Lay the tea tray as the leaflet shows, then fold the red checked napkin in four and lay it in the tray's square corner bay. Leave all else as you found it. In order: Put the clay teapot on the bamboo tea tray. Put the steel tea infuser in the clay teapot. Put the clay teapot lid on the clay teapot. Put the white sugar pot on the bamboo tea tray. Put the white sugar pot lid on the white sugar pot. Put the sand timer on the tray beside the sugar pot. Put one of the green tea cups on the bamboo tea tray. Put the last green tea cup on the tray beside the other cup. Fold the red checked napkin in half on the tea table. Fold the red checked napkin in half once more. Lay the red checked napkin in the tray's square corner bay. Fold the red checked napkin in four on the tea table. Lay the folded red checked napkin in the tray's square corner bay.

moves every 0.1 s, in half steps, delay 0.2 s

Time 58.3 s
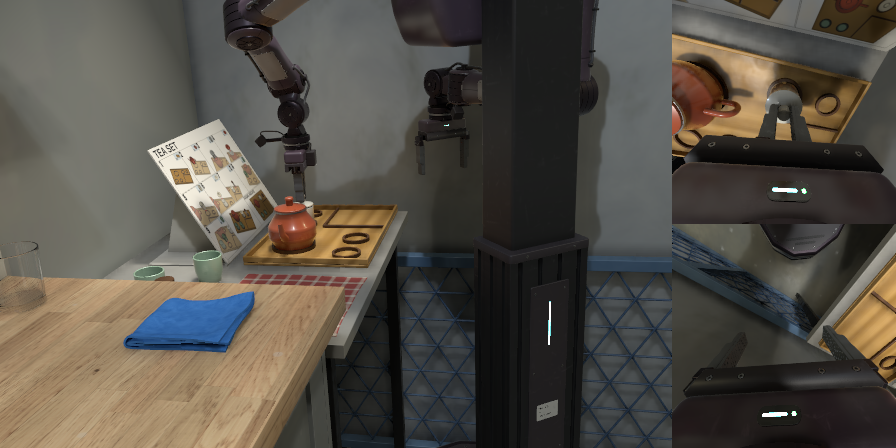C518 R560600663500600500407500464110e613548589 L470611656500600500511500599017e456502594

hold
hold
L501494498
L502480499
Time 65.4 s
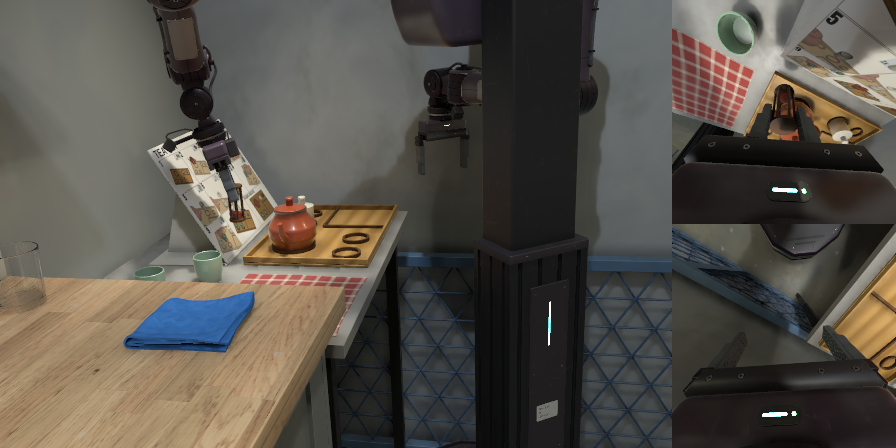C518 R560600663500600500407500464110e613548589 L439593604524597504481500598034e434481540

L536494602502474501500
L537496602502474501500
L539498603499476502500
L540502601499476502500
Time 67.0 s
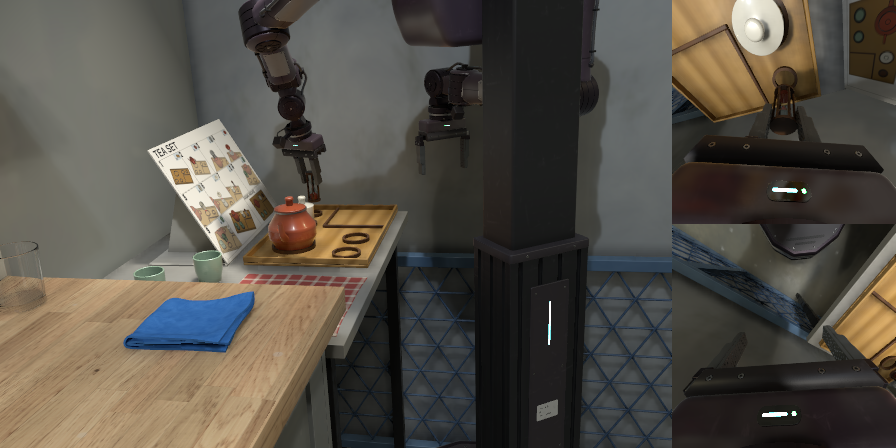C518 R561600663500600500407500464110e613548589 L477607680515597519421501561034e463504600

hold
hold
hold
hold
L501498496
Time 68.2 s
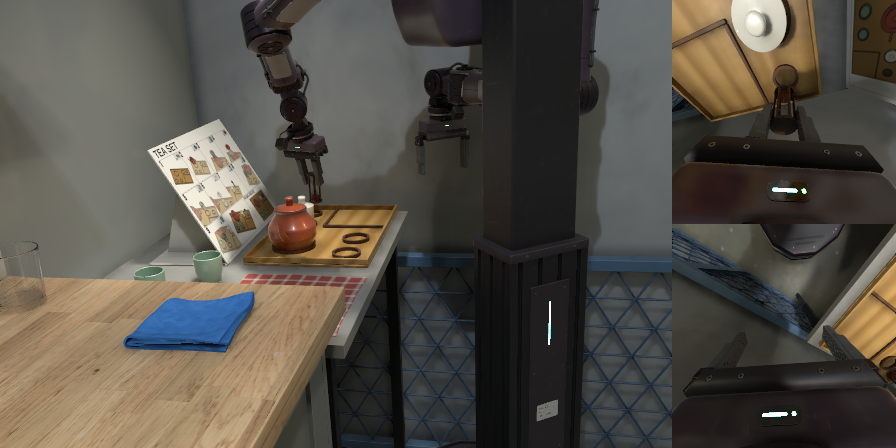C518 R561600663500600500407500464110e613548589 L477608680515597519420500560034e464505600

L498524493
L501518496
L503510497
hold
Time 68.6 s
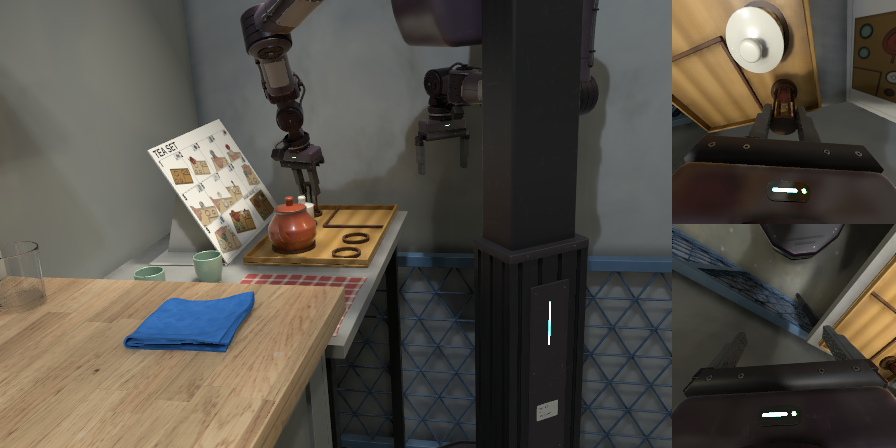C518 R560600663500600500407500464110e613548589 L475614677515597519420500560034e465507599

hold
hold
hold
L501496496499500502520
hold
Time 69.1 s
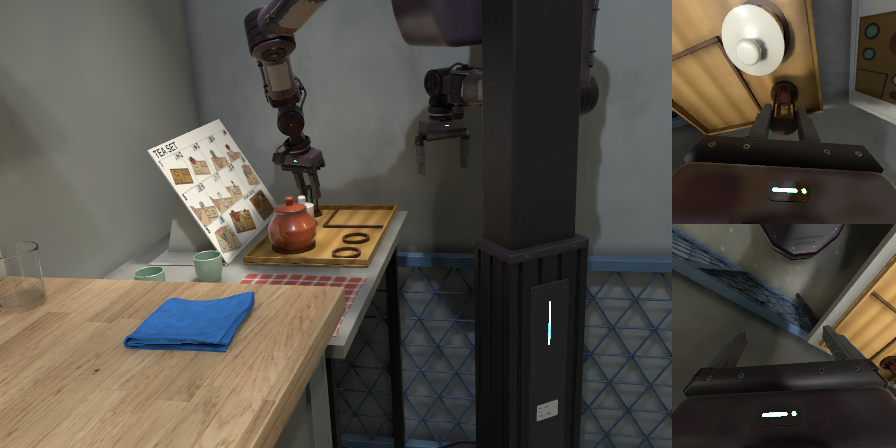C518 R561600663500600500407500464110e613548589 L475615677515597519420500560034e466508599

hold
hold
hold
hold
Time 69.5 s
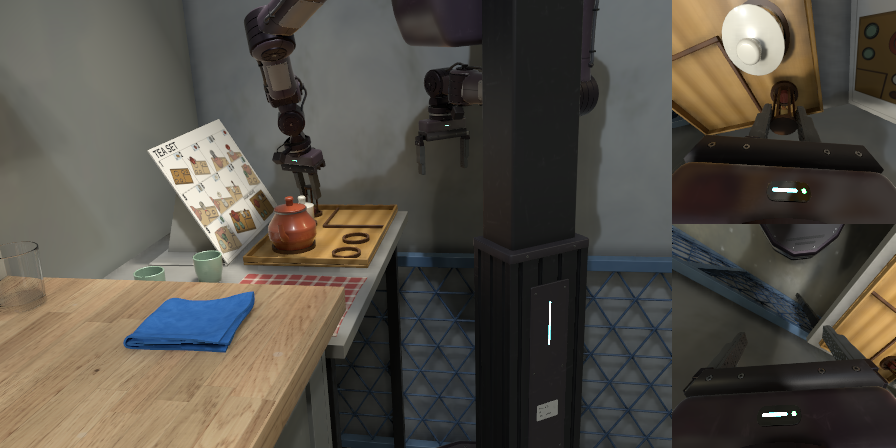C518 R561600663500600500407500464110e613548589 L475615677514597519420500560037e466508599

L502496499
L502482499
L501462496
L494440484
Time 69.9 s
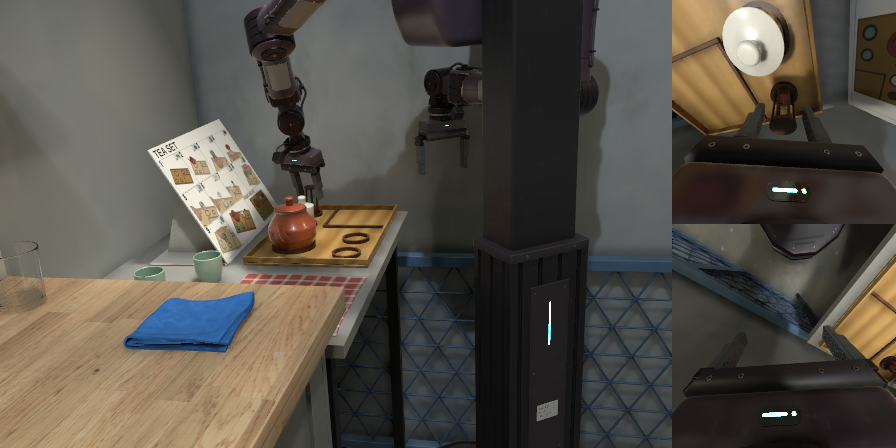C518 R561600663500600500407500464110e613548589 L475615677514597519420500560054e466508599

L487430467498502501503e448462471
L471444442e441464458
L460468416495504503505e441476437
L453484403495504503500e446484433
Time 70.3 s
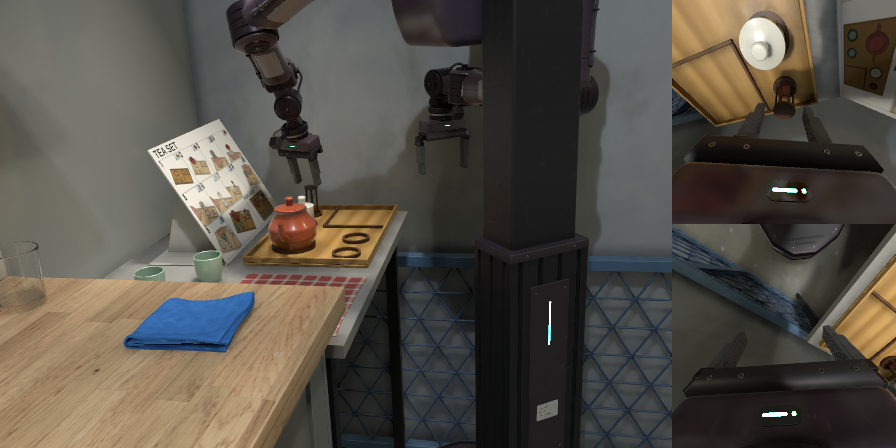C518 R561600663500600500407500464110e613548589 L474603674514597519420499560054e456502594

L454490406495504503500
L454494406495504503500
L454496406495504503503
L453498408497504503500
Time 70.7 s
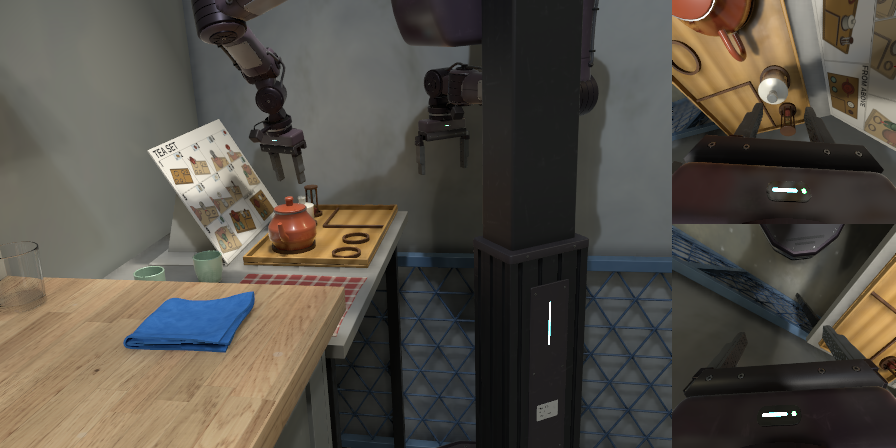C518 R560600663500600500407500464110e613548589 L464599655512598516422499562059e443497578

L454498406497504503500
L454500406495504503500
L453500408495502503504
L452500407495502503500
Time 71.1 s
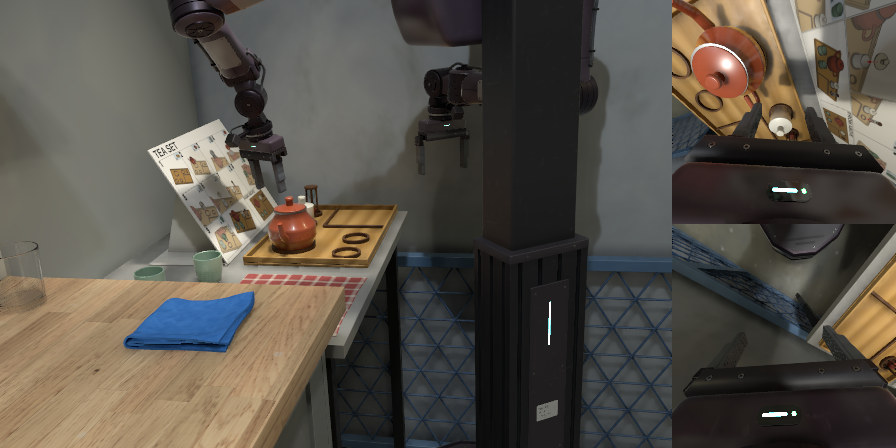C518 R560600663500600500407500464110e613548589 L453598634510599513424499565062e437493561

L451500409497504503500
L450502411497504503500
L449504410495504505504
L449506410
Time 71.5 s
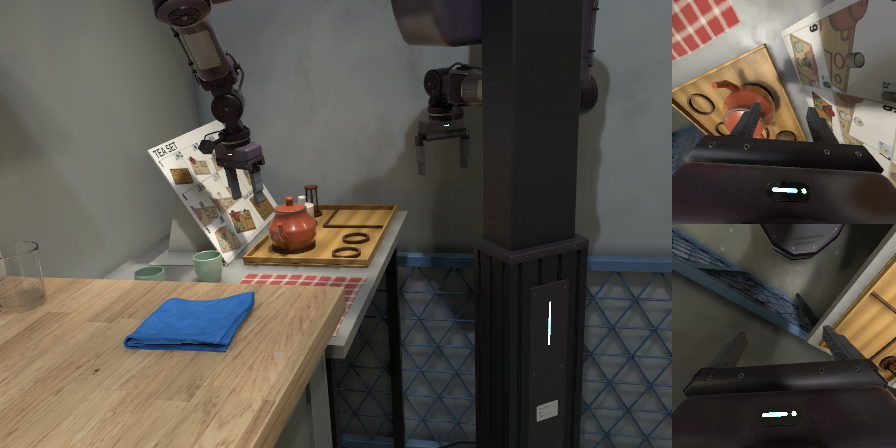C518 R560600663500600500407500464110e613548589 L442599614508599509425499566066e434487545

L447508410497504503500
L444508413496504505500
L443508415497504503504
L441512417495504503500
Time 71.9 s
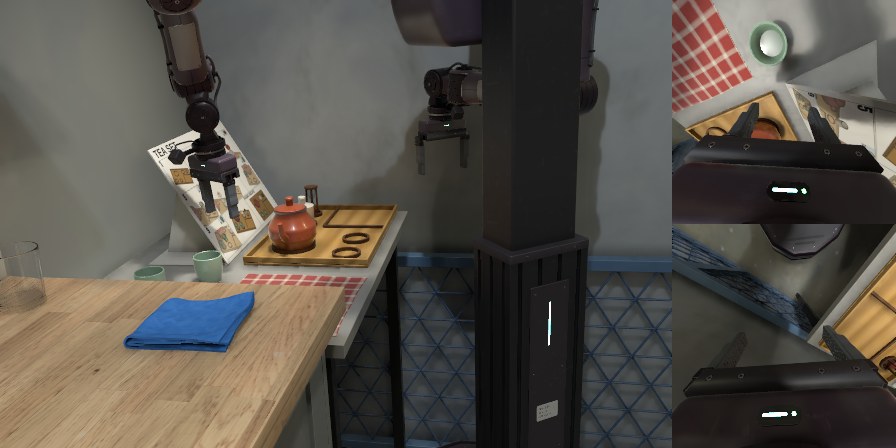C518 R560600663500600500407500464110e613548589 L429600594505600506427500569070e435482533

L438516420495502505500
L436518424496502505500
L435520428497504503503
L437522436497504503500
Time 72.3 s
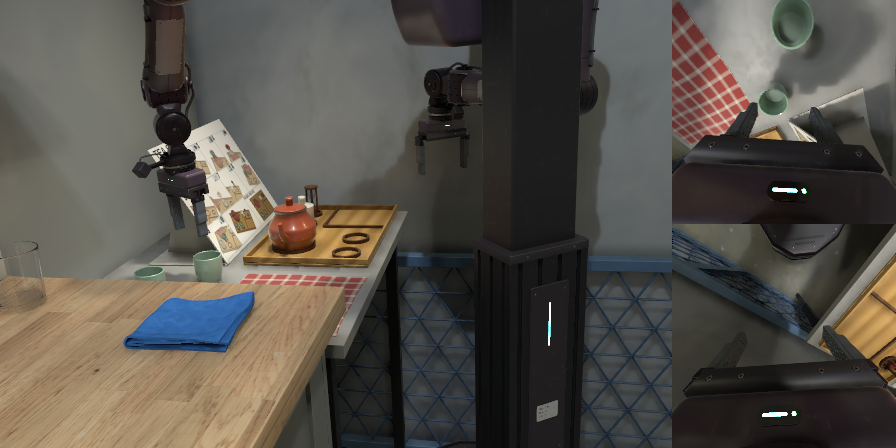C518 R560600663500600500407500464110e613548589 L416603575503600503429500571074e436479527

L446522447497502503500
L464514465
L479506479499502502500
L492502491
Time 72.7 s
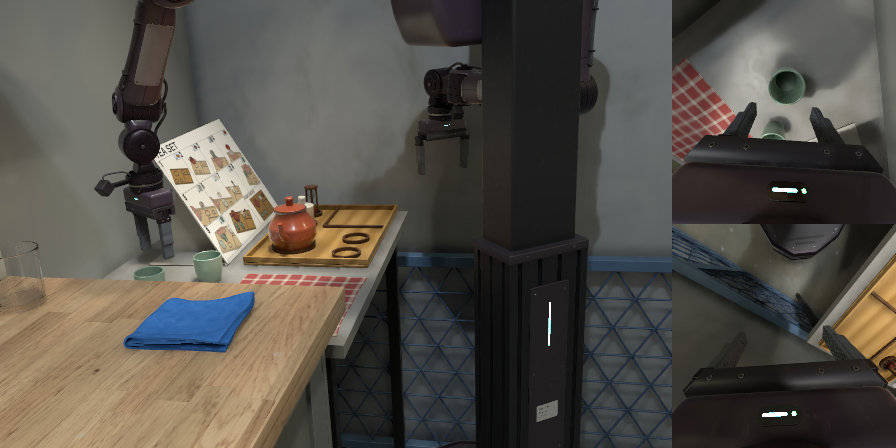C518 R560600663500600500407500464110e613548589 L402609561501600500431500572077e436480528

L499500498499500502500
L502498499
hold
hold
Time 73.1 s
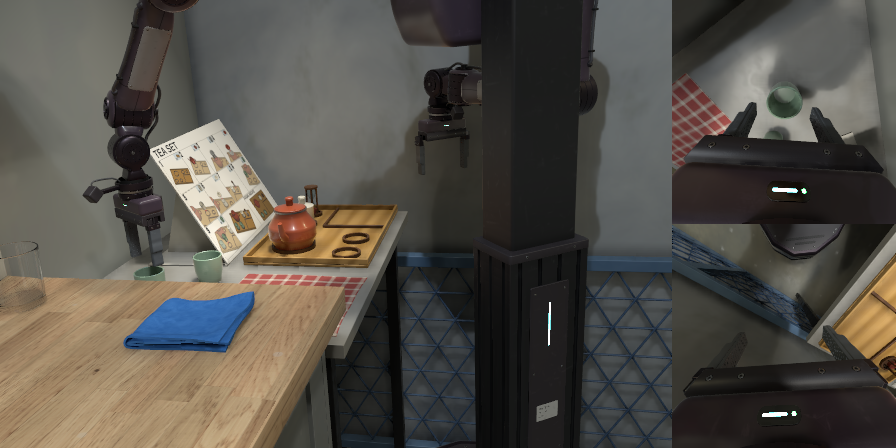C518 R560600663500600500407500464110e613548589 L398610559500600500431500573077e436481529

hold
L504498501
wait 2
L504498499
hold
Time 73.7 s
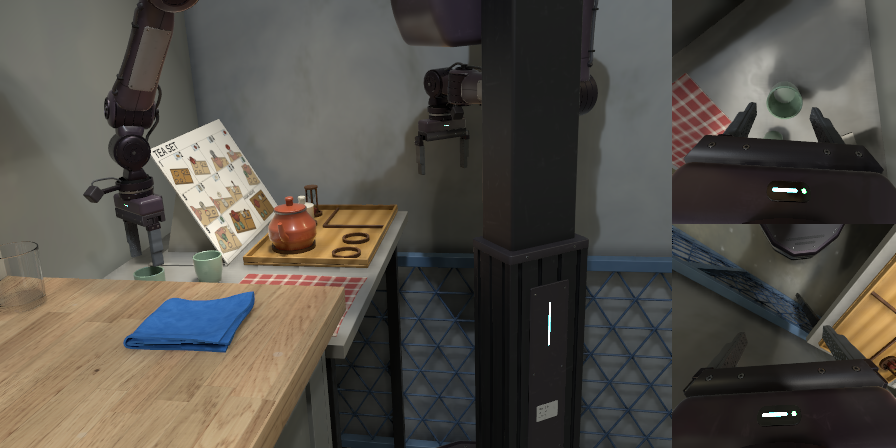C518 R560600663500600500407500464110e613548589 L398610559500600500431500573077e436481529

hold
L501512498
L498530499
L500546500e498532537
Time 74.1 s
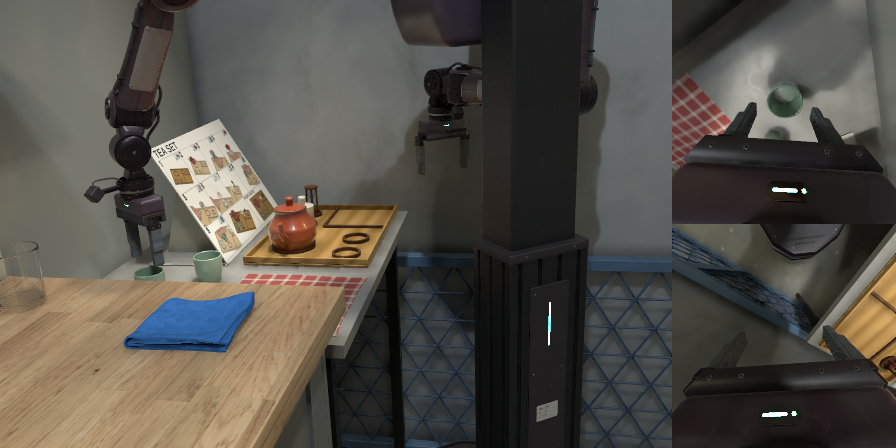C518 R560600663500600500407500464110e613548589 L399610559500600500431500573077e436481529

L502552501
L499540502
L503526497
L503510497
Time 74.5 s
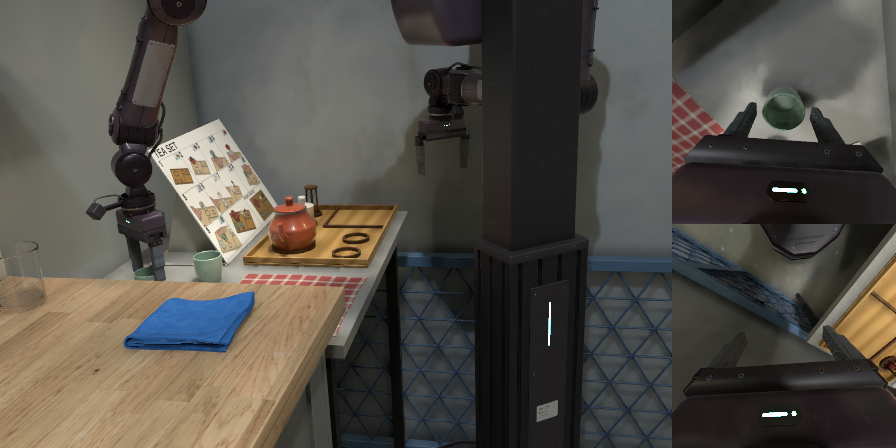C518 R560600663500600500407500464110e613547589 L398620559500600500431500573077e436488535

hold
hold
L502498499500500500460
L502498499500500500460
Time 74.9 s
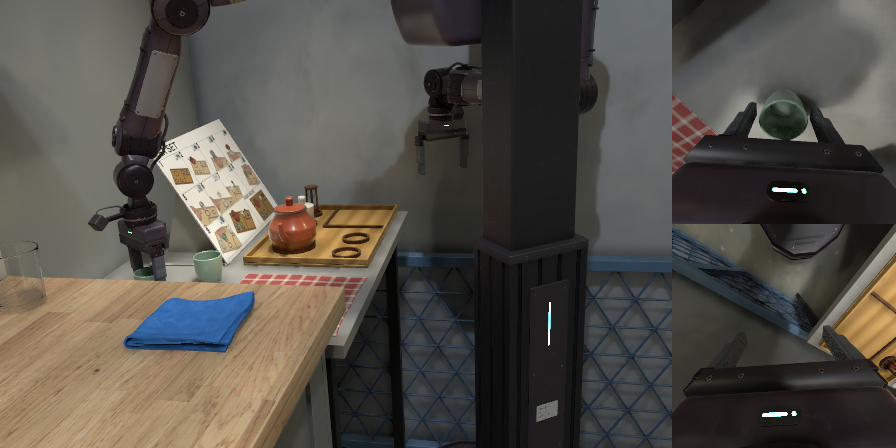C518 R560600663500600500407500464110e613547589 L398623559500600500431500573077e436491537

L502498499500500500460
hold
hold
L502498499500500500460
L502498499500500500490
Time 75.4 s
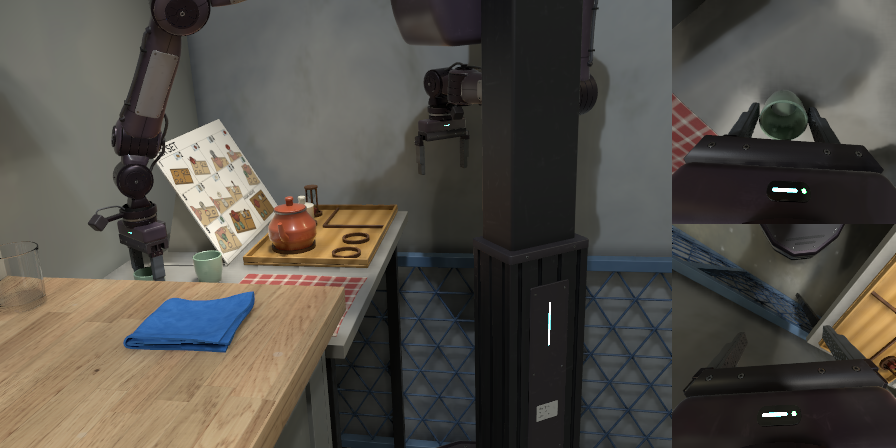C518 R560600663500600500407500464110e613547589 L398623559500600500431500573062e436491537

L502498499500500500490
L502494499500500500490
L504482499
L511466499499504502500
L538456492500514500500
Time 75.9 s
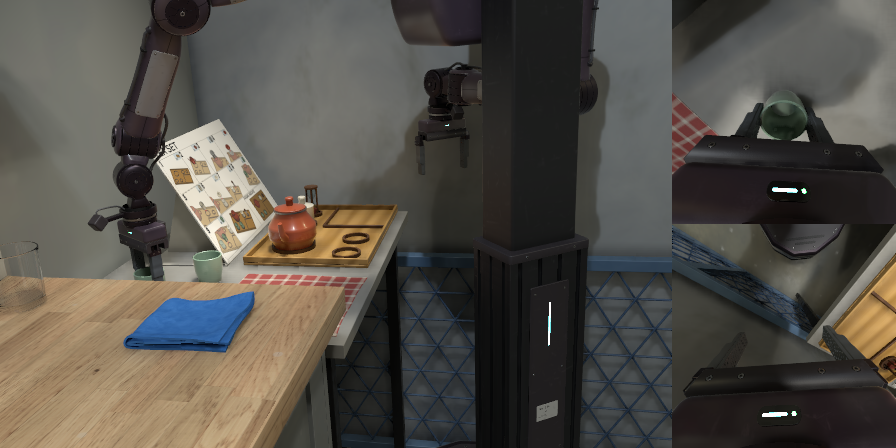C518 R560600663500600500407500464110e613547589 L398623559500600500431500573057e436491537

L568454486500524500500
L591464488502530501500
L601476496502532501500
L603484502501532498500
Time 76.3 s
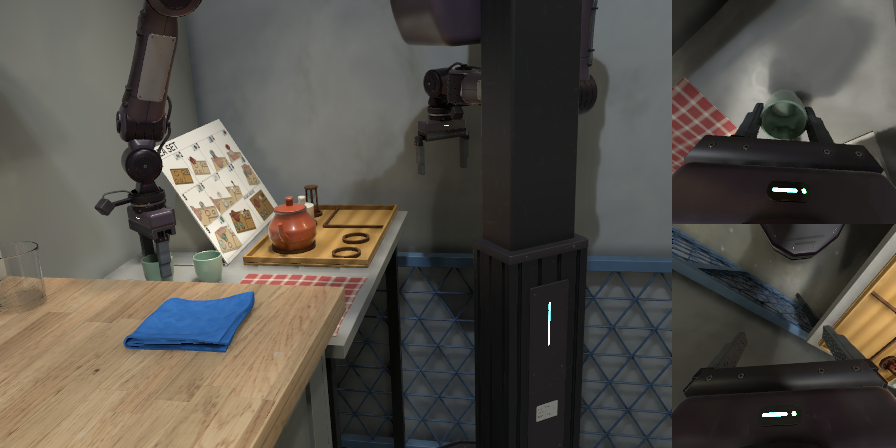C518 R560600663500600500407500464110e613547589 L406615557500600499439500579057e436482529

L601488510499532498500
L601492518500532500500
L599494524500530500500
L598496530500530500500
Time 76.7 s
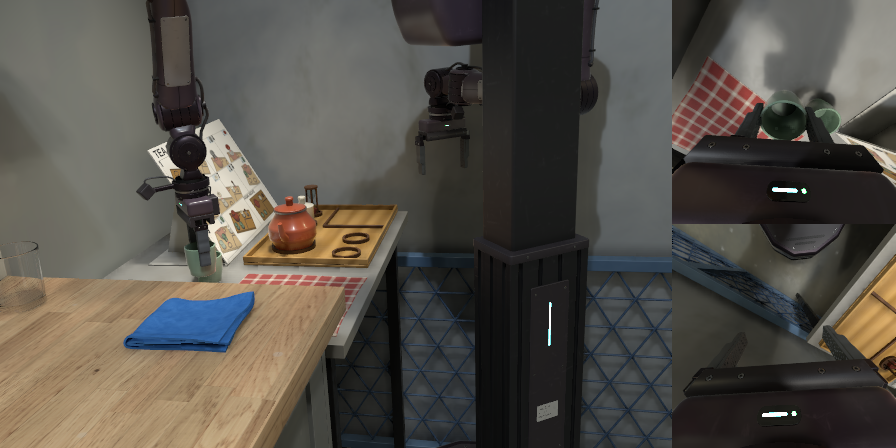C518 R561600663500600500407500464110e613547589 L428611558500600500461500592057e437476522

L598498536500532500500
L596498544501532498500
L591498547501530498500
L588500548500530500500e492538550
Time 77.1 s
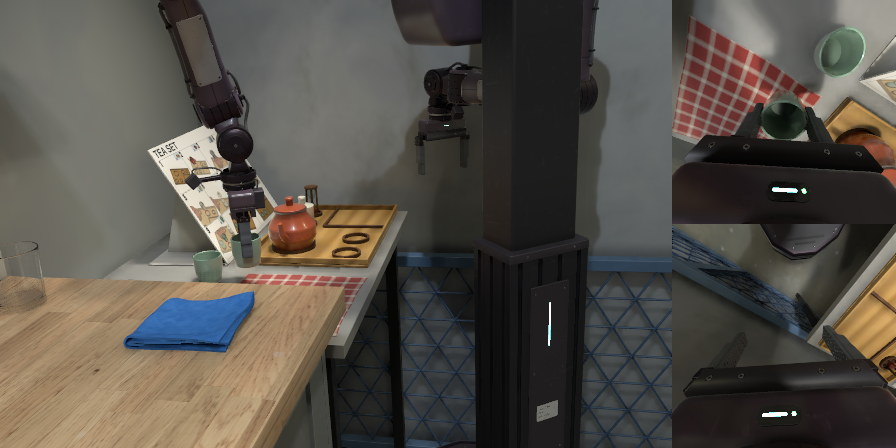C518 R560600663500600500407500464110e613547589 L449611565499600500484500599057e437478525

L587502552500532500500e494544559
L585500558500532500500e498548566
L589502552500532500500
L588502556500532500500
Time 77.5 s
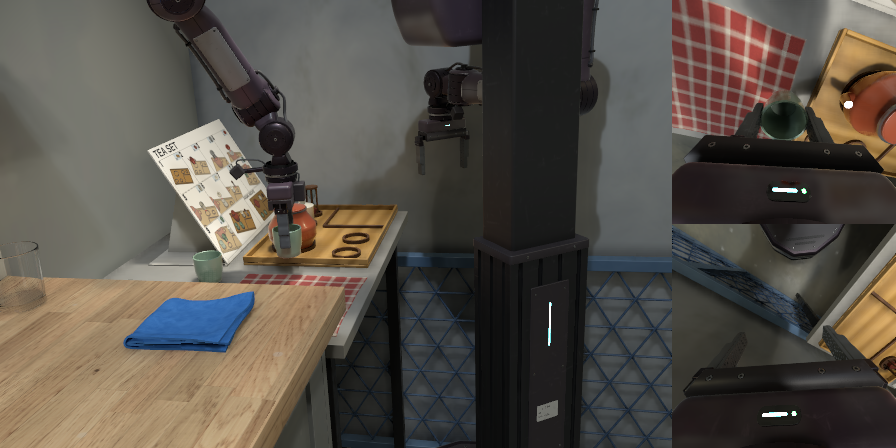C518 R560600663500600500407500464110e613548589 L469611576500600500508500600057e435487535

L587502554500530500500
L579502545500526500500
L567502536500522500500
L548500522502518501500
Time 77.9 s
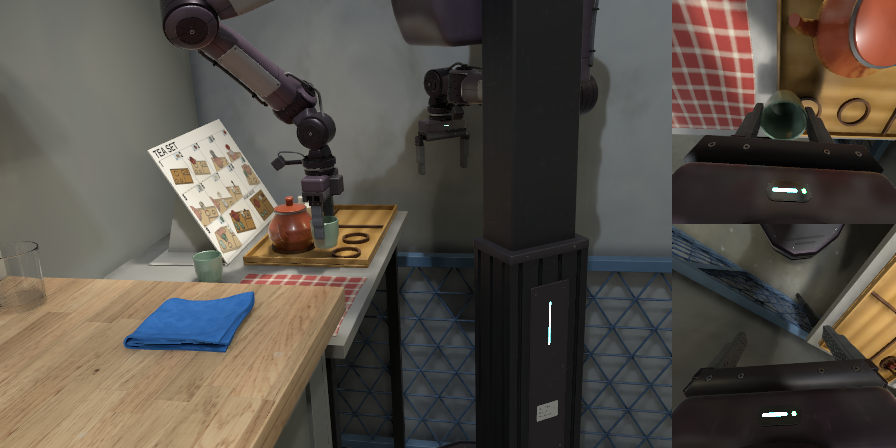C518 R560600663500600500407500464110e613548589 L488612589500600500532500595057e438498551

L532500511502510501500e511512534
L516500502500504500500e506504523
Le504502507
hold
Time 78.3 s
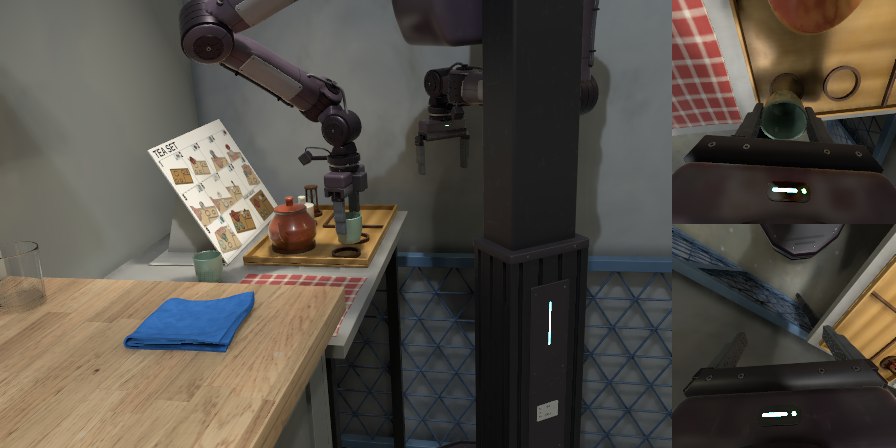C518 R561600663500600500407500464110e613548589 L499612594500600500544500590057e441504562

hold
hold
hold
L492508506
L483518510
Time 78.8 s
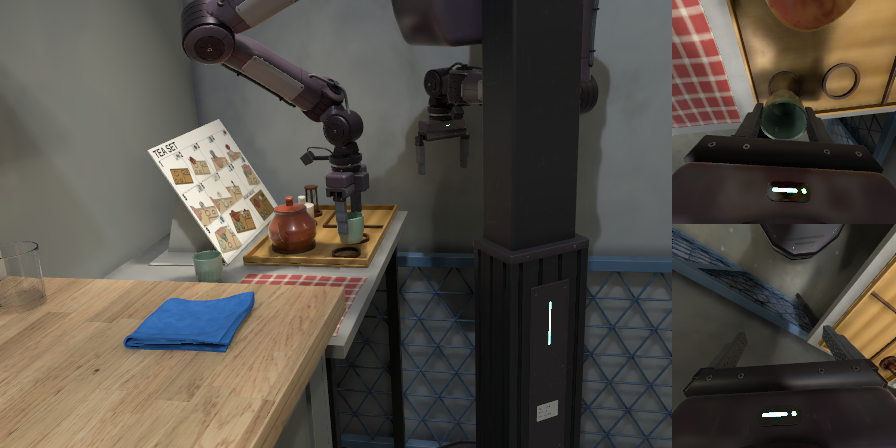C518 R560600663500600500407500464110e613548589 L499612595500600500545500589057e442505562

L485526508
L491530504
L498526501
L502520499500500500520
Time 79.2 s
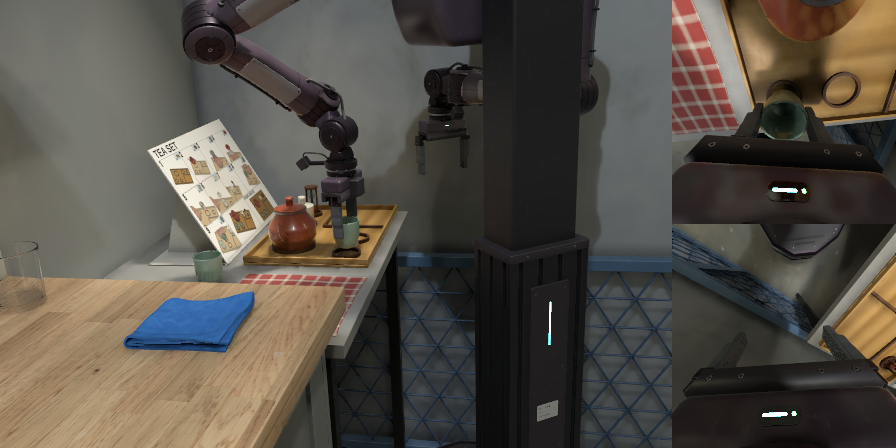C518 R561600663500600500407500464110e613548589 L496616596500600500545500590057e442505562

L502512499
hold
hold
hold
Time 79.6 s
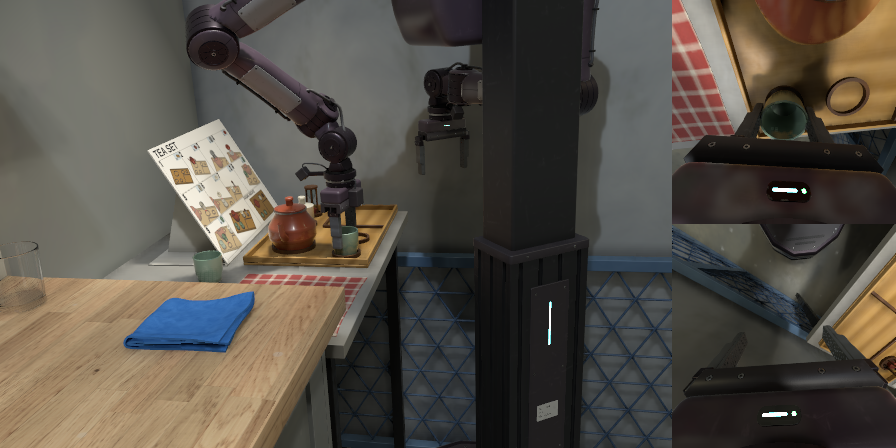C518 R560600663500600500407500464110e613548589 L496621597500600500545500590064e443507563

hold
L502496499
L502480499
L501460498
L487434494499494502500
